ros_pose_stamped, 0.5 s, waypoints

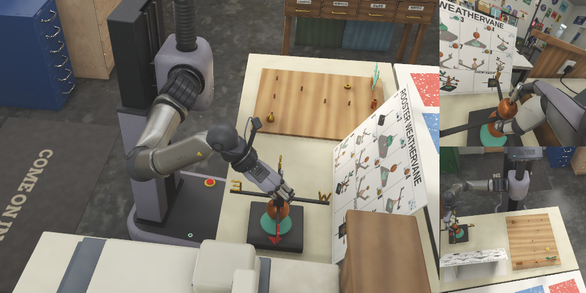R 423 -469 952, 29 37 -88, 80 -61 0, 51, tips 12 7 104, 20 71 105, 5 71 105, -9 35 53. Base. Camera 486 -1252 1799, -19 71 -67, 97 25 -1
pose: {position: {x: 0.4228, y: -0.4694, z: 0.9524}, orientation: {x: -0.869, y: -0.430, z: -0.218, w: 0.107}}
gripper: {position: 0.0513}
thumb: {thumb_x: 0.0123, thumb_y: 0.0072, thumb_z: 0.1044}
index: {index_x: 0.0201, index_y: 0.0711, index_z: 0.1050}
middle: {middle_x: 0.0051, middle_y: 0.0710, middle_z: 0.1047}
ring: {ring_x: -0.0090, ring_y: 0.0347, ring_z: 0.0529}
base: {forward: 0.0000, left: 0.0000, turn_left: 0.000}

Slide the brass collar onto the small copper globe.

pose: {position: {x: 0.4142, y: -0.4806, z: 0.9828}, orientation: {x: -0.869, y: -0.430, z: -0.218, w: 0.107}}
thumb: {thumb_x: 0.0124, thumb_y: 0.0069, thumb_z: 0.1044}
index: {index_x: 0.0201, index_y: 0.0714, index_z: 0.1050}
middle: {middle_x: 0.0051, middle_y: 0.0712, middle_z: 0.1047}
ring: {ring_x: -0.0080, ring_y: 0.0341, ring_z: 0.0554}
base: {forward: 0.0000, left: 0.0001, turn_left: 0.000}
